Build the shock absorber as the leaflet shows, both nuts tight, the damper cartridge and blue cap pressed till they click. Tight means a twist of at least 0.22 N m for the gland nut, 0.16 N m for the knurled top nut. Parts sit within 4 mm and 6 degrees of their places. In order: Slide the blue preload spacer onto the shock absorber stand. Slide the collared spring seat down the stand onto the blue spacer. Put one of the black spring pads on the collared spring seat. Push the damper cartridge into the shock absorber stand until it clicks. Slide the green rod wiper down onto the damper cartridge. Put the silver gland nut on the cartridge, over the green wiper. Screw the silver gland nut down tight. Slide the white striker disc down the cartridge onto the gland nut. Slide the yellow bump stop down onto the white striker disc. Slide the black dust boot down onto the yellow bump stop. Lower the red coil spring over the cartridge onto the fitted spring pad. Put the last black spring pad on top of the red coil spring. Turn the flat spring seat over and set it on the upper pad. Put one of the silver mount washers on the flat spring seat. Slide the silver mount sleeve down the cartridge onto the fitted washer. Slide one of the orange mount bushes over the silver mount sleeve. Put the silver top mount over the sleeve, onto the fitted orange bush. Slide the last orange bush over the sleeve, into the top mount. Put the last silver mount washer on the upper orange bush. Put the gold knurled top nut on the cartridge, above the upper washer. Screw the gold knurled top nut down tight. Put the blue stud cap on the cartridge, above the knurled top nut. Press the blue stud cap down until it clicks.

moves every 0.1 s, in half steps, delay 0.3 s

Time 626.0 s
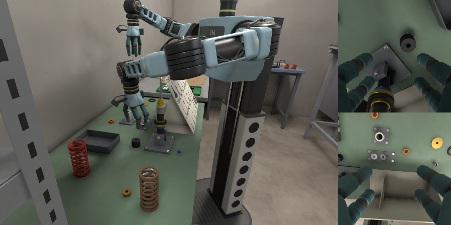C524 R452532517497600502507498600057t519464631i519537631m481537631r481463631e498499572 L469594430506599510437496577057t519537631i519464631m481463631r481537631e511519370

L492542510496514508500
L498522504
hold
hold
hold
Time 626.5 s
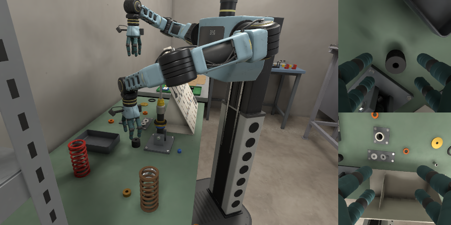C524 R452532517497600502507498600057t519464631i519537631m481537631r481463631e498499572 L463610434499600504452496588057t519537631i519464631m481463631r481537631e508526381

hold
L500512498
L498528498
L498542498
L500546498
L500542498500500502500
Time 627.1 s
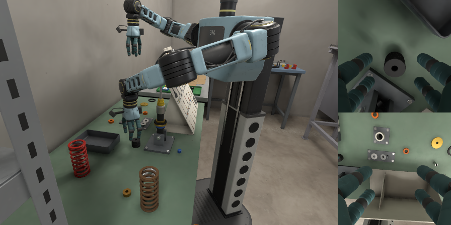C524 R452532517497600502507498600057t519464631i519537631m481537631r481463631e498499572 L463612435498600504453496588057t519537631i519464631m481463631r481537631e508527382

L500532498
L500522498
hold
hold
hold
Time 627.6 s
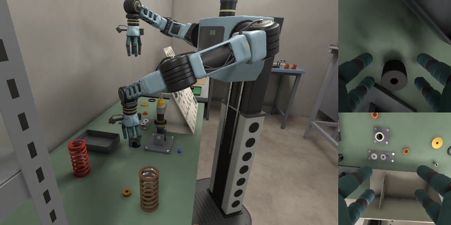C524 R452532517497600502507498600057t519464631i519537631m481537631r481463631e498499572 L462620435498600503453496588057t519537631i519464631m481463631r481537631e508531385

hold
Lt500488500i500512500m500512500r500488500
hold
Lt500489500i500511500m500511500r500488500
Lt500493498i500510498m500510498r500490498
Lt500486495i500522493m500522493r500478493
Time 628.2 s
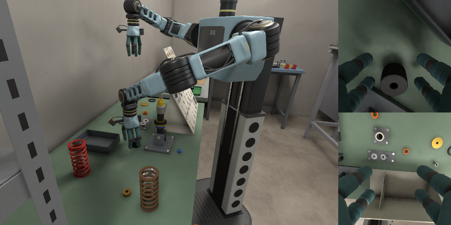C524 R452532517497600502507498600057t519464631i519537631m481537631r481463631e498499572 L462621435498600503453496588052t519534631i519466631m481466631r481535631e509532386

Lt500483494i500527489m500529489r500472489
Lt500490497i500516494m500523492r500477492
Lt500510504i500485505m500502500r500499500
Lr500498501
L504496498
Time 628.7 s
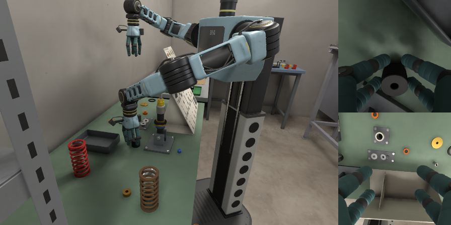C524 R452532517497600502507498600057t519464631i519537631m481537631r481463631e498499572 L462621435498600503453496588000t519510626i519495624m481476631r481524631e509532386

L504492500t500504501m500504500r500496500
L502486500
L502478500r500495499
L500468500m500505499r500494499
L500468500m500506499
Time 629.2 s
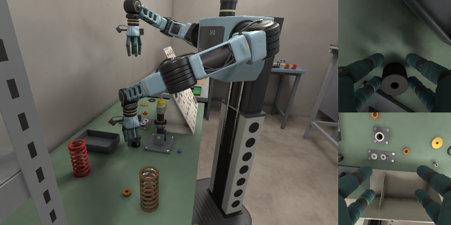C524 R452532517497600502507498600057t519464631i519537631m481537631r481463631e498499572 L462621435498600503453496588028t519522631i519478631m481474631r481526632e509532385

Lr500494499
Lm500507498r500493498
hold
Lm500508498
Lr500492498
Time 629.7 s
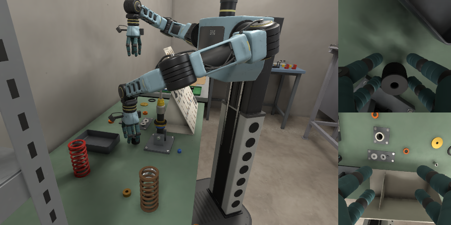C524 R452532517497600502507498600057t519464631i519537631m481537631r481463631e498499572 L462616435497600504453496588030t519523631i519477631m481474632r481525632e508529384

Lm500508498
L502486498m500509498
L504466498r500491498
L504440498500502500500m500510498
L508416500500504500500r500490497
L510394500500508500500m500510497
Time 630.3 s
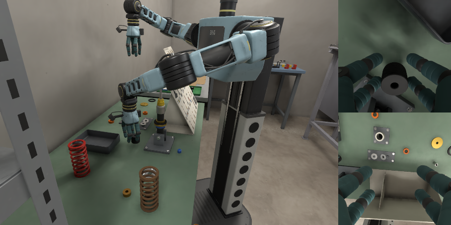C524 R452532517497600502507498600057t519464631i519537631m481537631r481463631e498499572 L462615435498600503453496588030t519523631i519477631m481475632r481525632e508529384

L514376500500510500500
L516364498500510498500m500511497r500489497
L518356498500512498500
L522354500500512498500
L526354504500512498500m500512497r500488497
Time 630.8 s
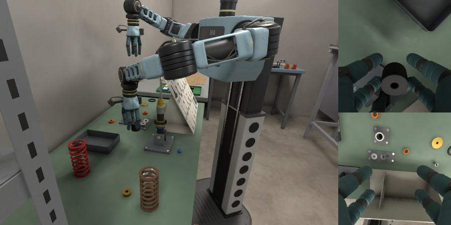C524 R452532517497600502507498600057t519464631i519537631m481537631r481463631e498499572 L463597435497600504457495590030t519523631i519477631m481475631r481525631e507520378

L532356506500512498500
L536358508500512498500
L542360508500514498500m500513496r500487496e510430490
L548360508500514498500
L556362508500512498500
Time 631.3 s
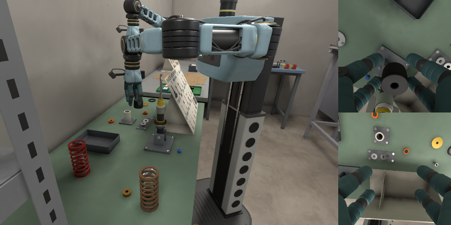C524 R452532517497600502507498600057t519464631i519537631m481537631r481463631e498499572 L468566435497600504465495593030t519523631i519477631m481475631r481525631e509504372

L566366510500512498500m500514496r500487496
L576380510500512498500r500486496
L584402510500512498500
L580436510498510498500m500515496
L566474512498508498500r500485496
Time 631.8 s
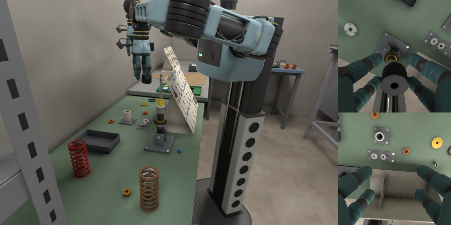C524 R452532517497600502507498600057t519464631i519537631m481537631r481463631e498499572 L477542437497600505472495596030t519523631i519477631m481475631r481525631e511494370

L546500510
hold
Lm500516496r500484496
hold
Lm500516495
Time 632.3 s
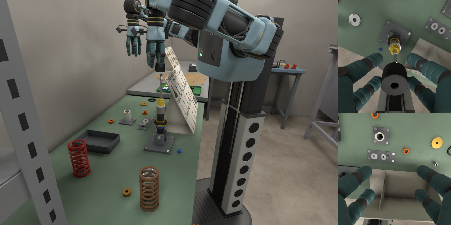C524 R452532517497600502507498600057t519464631i519537631m481537631r481463631e498499572 L489533439498600504477496597030t519523631i519477631m481475631r481525631e514488369

Lm500517495
Lr500483495
L502506498
L504516500
L504528500m500518495
L504540500r500482495
L504542500m500518494
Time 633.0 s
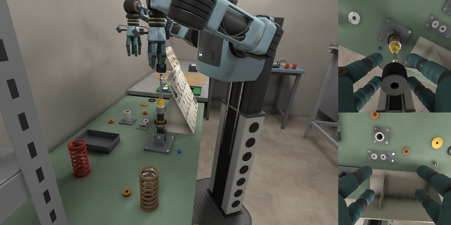C524 R452532517497600502507498600057t519464631i519537631m481537631r481463631e498499572 L490534440498600504478496597030t519523631i519477631m481475631r481525631e513488369

L504538500
L502528500r500481494
L502520500m500519494
L502514500
L502512500r500480494
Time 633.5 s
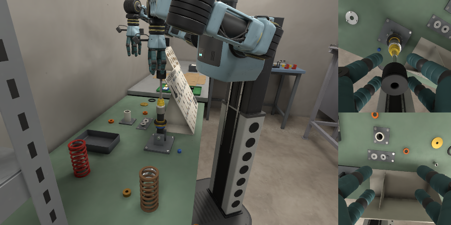C524 R452532517497600502507498600057t519464631i519537631m481537631r481463631e498499572 L490541440498600504478496597030t519523631i519477631m481476631r481525632e513492368

L504510498
Lr500480493
Lm500520493
hold
Lr500479493
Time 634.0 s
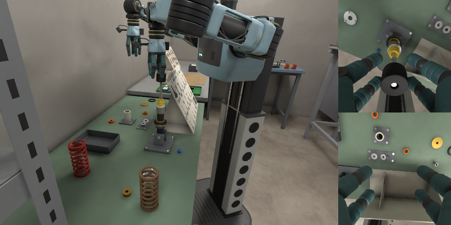C524 R452532517497600502507498600057t519464631i519537631m481537631r481463631e498499572 L490544440499600504478496597030t519523631i519477631m481476631r481524631e512493368

hold
Lm500521493
hold
L502510500
L502526500r500478492
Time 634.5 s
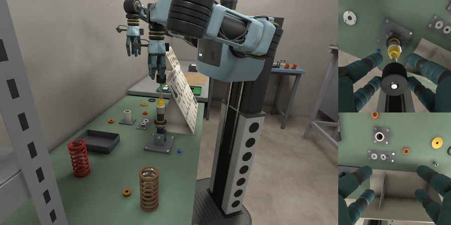C524 R452532517497600502507498600057t519464631i519537631m481537631r481463631e498499572 L490544440498600504478496597030t519523631i519477631m481476631r481524631e512493368

L504548498m500522492
L504566498
L504574498
L504576498
L504564500r500477492
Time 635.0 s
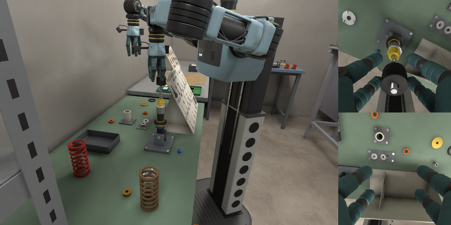C524 R452532517497600502507498600057t519464631i519537631m481537631r481463631e498499572 L490549440499600504478496597030t519523631i519477631m481476631r481524631e512496368

L504550498m500523492
L504532498
L504518498t500501500i500499500m500522492r500478492
Lt500513500i500487500m500510495r500490495
Lm500508496r500492496
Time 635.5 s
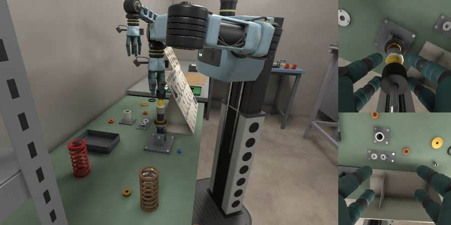C524 R452532517497600502507498600057t519464631i519537631m481537631r481463631e498499572 L490561440499600504478496597030t519523631i519477631m481476631r481524631e511501368

Lm500506496r500494496
Lm500505498r500496498
Lm500503499r500498499
Lm500501499r500499499
Lm500499500r500501500
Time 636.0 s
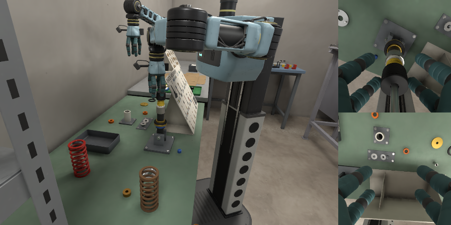C524 R452532517497600502507498600057t519464631i519537631m481537631r481463631e498499572 L490564440499600504478496597053t519535631i519466631m481475630r481525630e511502368

Lm500497500r500502500
Lm500496501r500504501
Lm500494501r500506501
L502500500m500493502r500507502
Lm500494501r500506501
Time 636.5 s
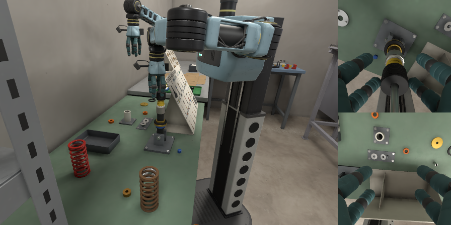C524 R452532517497600502507498600057t519464631i519537631m481537631r481463631e498499572 L490564440499600504478496597055t519536631i519464631m481472629r481528629e511502368

hold
hold
L500498498
L486498492
L470498486500498500500t500506500i500494500m500494500r500506500
L452498478502488498500t500513500i500487500m500486500r500514500
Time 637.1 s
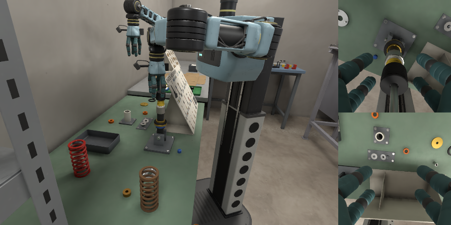C524 R452532517497600502507498600057t519464631i519537631m481537631r481463631e498499572 L490564440498600504478496597055t519536631i519464631m481465631r481535631e511502368

L440498470502474498500t500512500
L434498464502462498500
L434500460502454496500i500496500
L436502456502450496500
L436502454502448496500
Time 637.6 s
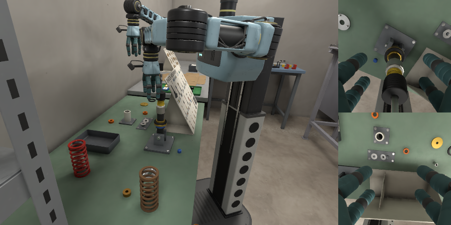C524 R452532517497600502507498600057t519464631i519537631m481537631r481463631e498499572 L484564438499600504472496596076t519547631i519455631m481454631r481545631e511502367

L438502452502446498500
L438502452502448498500
L440504450504448498500
L442504448504448498500e500498500
Re502492500 L444506448504448498500
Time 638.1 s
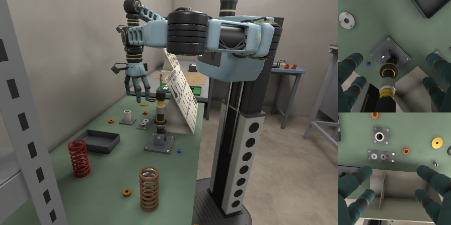C524 R452532517497600502507498600057t519464631i519537631m481537631r481463631e498499572 L469564429501600506439496579082t519549631i519451631m481451631r481549631e512504366

L446506448504448498500
L448506446504448498500
L448508446504448498500
L448508446504448500500
L450510446504448500500
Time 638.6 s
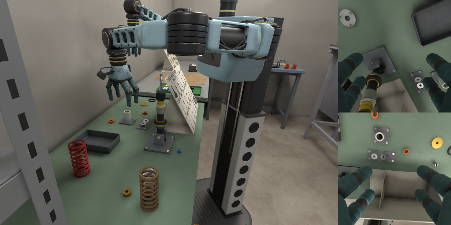C524 R452532517497600502507498600057t519464631i519537631m481537631r481463631e499498572 L458565421501600509417496556082t519549631i519451631m481451631r481549631e512504366

L452512444504448500500
L452514444504448500500
L452518442504446502500
L454520442504446502500
L456526442504448502500
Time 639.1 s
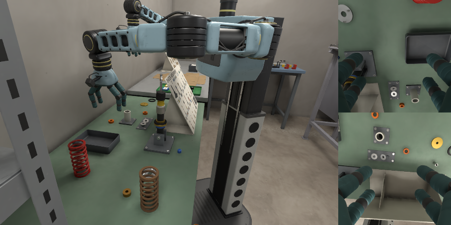C524 R452532517497600502507498600057t519464631i519537631m481537631r481463631e499498572 L447567412499599512403496524082t519549631i519451631m481451631r481549631e511506367

L458530444506448502500
L460534444504448502500
L460536448504448502500
L464542450504448504500
L466546454504448504500
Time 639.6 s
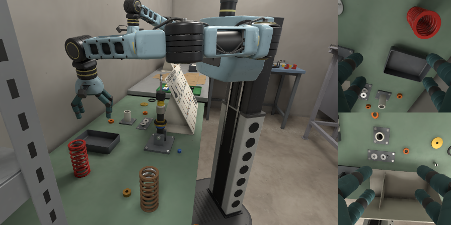C524 R452532517497600502507498600057t519464631i519537631m481537631r481463631e499498572 L437571401494599514401496488082t519549631i519451631m481451631r481549631e510509369

L472556460504448504500
L474560464504448504500
L482562474502450504500
L486556482502456504500
L494540492502470504500
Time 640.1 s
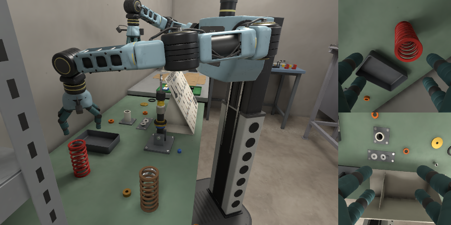C524 R452532517497600502507498600057t519464631i519537631m481537631r481463631e499498572 L428581391488598514413496451082t519549631i519451631m481451631r481549631e508515374

L498522496
hold
hold
hold
hold
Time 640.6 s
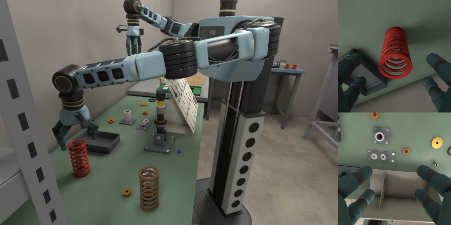C524 R452532517497600502507498600057t519464631i519537631m481537631r481463631e499498572 L424590388483598513427496432082t519549631i519451631m481451631r481549631e508519376

L506520500
L506538498
L506548498
L506544498
L506530498
L506518498
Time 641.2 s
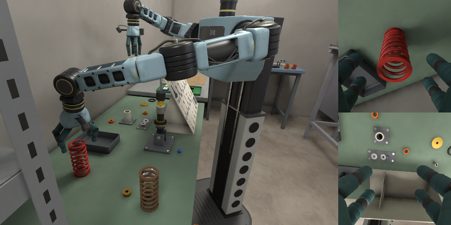C524 R452532517497600502507498600057t519464631i519537631m481537631r481463631e499498572 L424592388482598513427496431082t519549631i519451631m481451631r481549631e508521377

hold
hold
hold
hold
Lt500494500i500505500m500506500r500493500
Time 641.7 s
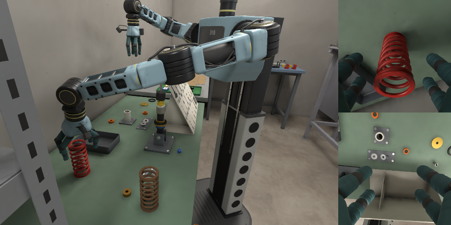C524 R452532517497600502507498600057t519464631i519537631m481537631r481463631e499498572 L424599388482598513427496432082t519549631i519451631m481451631r481549631e507524382

Lt500488500i500512500m500512500r500487500
Lt500488500m500512500r500487500
Lt500488500i500511500m500512500r500488500
Lt500488500i500512500m500512500r500488500
Lt500495500i500512500m500511500r500494500
Lt500495500i500505500m500499500r500501500
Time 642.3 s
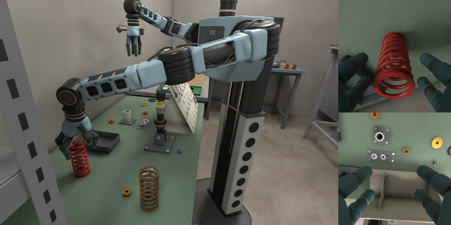C524 R452532517497600502507498600057t519464631i519537631m481537631r481463631e499498572 L424599388482598512427496432063t519539631i519460631m481460631r481539631e507524382

Lt500499500m500501500r500499500
Lt500493498i500509498m500511498r500488498
Lt500485496i500522493m500525494r500475494
Lt500478492i500533486m500537487r500463487
Lt500485494i500523489m500535488r500466488
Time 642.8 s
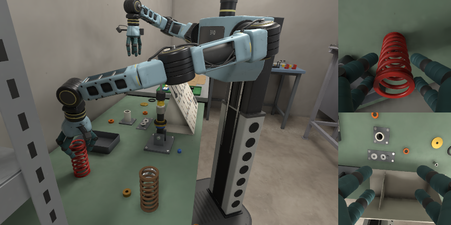C524 R452532517497600502507498600057t519464631i519537631m481537631r481463631e499498572 L424599388482598512427495432041t519528631i519471631m481465631r481534631e507524382

L506498500500500500500t500512504i500484505m500507500r500493500
Lt500517506m500508500r500491500
Lm500509500r500490500
Lm500512499r500488500
Li500496501m500514498r500487499
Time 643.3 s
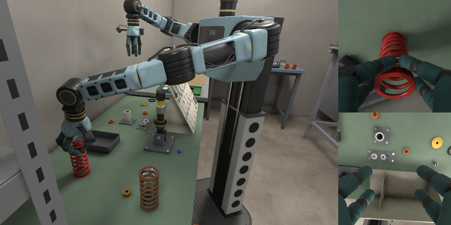C524 R452532517497600502507498600057t519464631i519537631m481537631r481463631e499498572 L424599388482598512427495432012t519517629i519489626m481467631r481533631e507524382

L506496500m500515498r500486498
L506494500m500516497r500484497
L506490500m500517497r500483497
L506482500m500518496r500482496
L506472502m500519496r500481496
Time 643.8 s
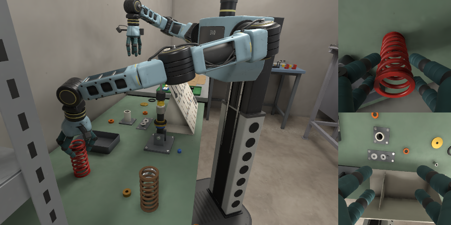C524 R452532517497600502507498600057t519464631i519537631m481537631r481463631e499498572 L424598388482598512427495431035t519526631i519475631m481467632r481533632e507524382

L506464502m500520495r500479495
L506468502m500521495r500478495
Lm500522494r500477494
Lm500523494r500476494
Lm500524494r500475493
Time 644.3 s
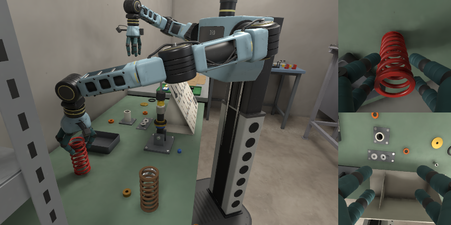C524 R452532517497600502507498600057t519464631i519537631m481537631r481463631e499498572 L424595388482598512427495431036t519526631i519474631m481468632r481533632e508522379

Lm500525493r500474493
Lm500526493r500473492
Lm500527492r500472491
L506486500m500528492r500471491
L508468502m500529491r500470490
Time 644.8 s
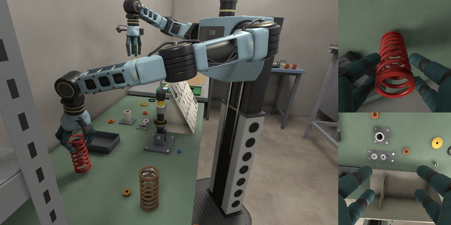C524 R451532517497600502507498600057t519464631i519537631m481537631r481463631e499498572 L424594388482598512427495432036t519526631i519474631m481468632r481532632e508521377

L512442506500504500500m500530491r500469490
L520420510500510500500m500531490r500468489
L528400516500518500500m500532490r500467489
L536386522500526500500m500533489r500466488
L544376530502532500500m500534488
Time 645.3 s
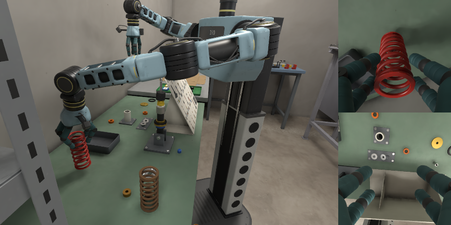C524 R451532517497600502507498600057t519464631i519537631m481537631r481463631e499498572 L425589389482598512427495432036t519526631i519474631m481468632r481532632e509519375

L554372536502536500500r500465487
L562372542502536500500m500535487r500464486
L566376548502536500500m500536487r500463486
L570380552502536498500m500537486r500462485
L576384554500538498500
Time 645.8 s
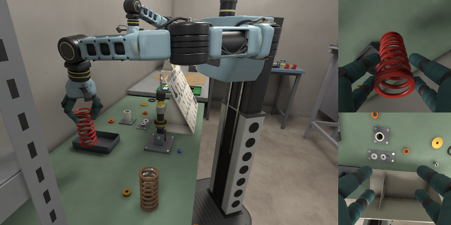C524 R452532517498600502507498600057t519464631i519537631m481537631r481463631e499498572 L432567394484598515416494447036t519526631i519474631m481469632r481532632e513508364

L580388556500538498500m500537485r500461484
L582390556500538498500m500538485
L584394560502536498500m500539484r500460483
L586400560502536498500
L590406564502536498500m500540484r500459483
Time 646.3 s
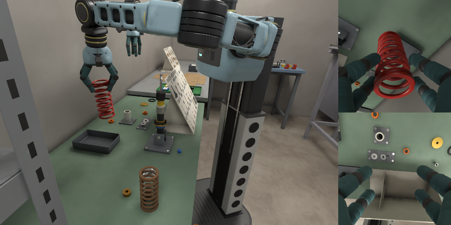C524 R452532517498600502507498600057t519464631i519537631m481537631r481463631e499498572 L446544405488598518405494469036t519526631i519474631m481470631r481531632e519498358

L592410566500538498500m500540483
L594414568500538498500m500541483r500458482
L596420570500536498500m500541482r500457482
L596426572502536498500m500542482e502460516
L598432576502536498500
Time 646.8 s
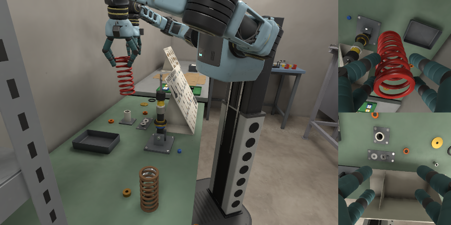C524 R452532517498600502507498600057t519464631i519537631m481537631r481463631e499498572 L465524419493598520400494495036t519526631i519474631m481470631r481531632e522489357

L598440576502536498500
L592452572502532498500
L580470562502528498500
L564490548502522498500
L546502532502516498500
